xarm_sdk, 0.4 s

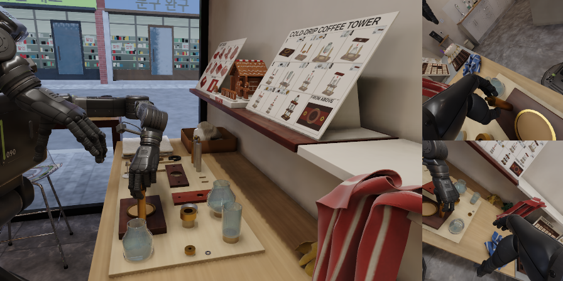R 360 -242 1095, 0 0 -100, 99 17 0, 96, tips 15 -12 123, 21 106 124, 4 106 125, -13 107 122, -28 104 102. L 434 -14 905, 0 1 -100, 10 99 1, 24, tips 14 -26 124, 24 -64 125, 6 -65 125, -10 -42 56, -22 -41 51. Base. Camera 642 -770 1281, 0 96 -27, 100 1 2
right.set_servo_cartesian([360.3, -241.6, 1095.5, 179.8, -0.2, 99.8])
right.set_gripper_position(850)
right.move_thumb(15.0, -12.0, 123.1)
right.move_index(21.1, 105.7, 124.2)
right.move_middle(4.0, 106.2, 125.3)
right.move_ring(-12.5, 106.7, 121.6)
right.move_little(-28.1, 104.4, 102.2)
left.set_servo_cartesian([434.1, -13.6, 905.0, 179.5, -0.1, 174.0])
left.set_gripper_position(215)
left.move_thumb(14.3, -25.5, 124.2)
left.move_index(24.2, -64.2, 125.5)
left.move_middle(6.3, -65.4, 125.1)
left.move_ring(-10.2, -41.6, 56.3)
left.move_little(-21.9, -41.5, 51.4)
base.move(0.0, 0.0, 0.0)

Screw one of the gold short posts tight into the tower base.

right.set_servo_cartesian([360.5, -242.3, 1095.1, 179.7, -0.2, 99.8])
right.move_thumb(14.9, -11.9, 123.1)
left.set_servo_cartesian([434.1, -13.9, 904.3, 179.6, 0.2, 211.7])
left.set_gripper_position(272)
left.move_thumb(14.4, -23.9, 124.2)
left.move_index(23.7, -69.3, 125.5)
left.move_middle(6.3, -69.4, 125.2)
left.move_ring(-10.1, -40.3, 64.2)
left.move_little(-21.6, -39.9, 56.3)
base.move(0.1, -0.1, 0.0)
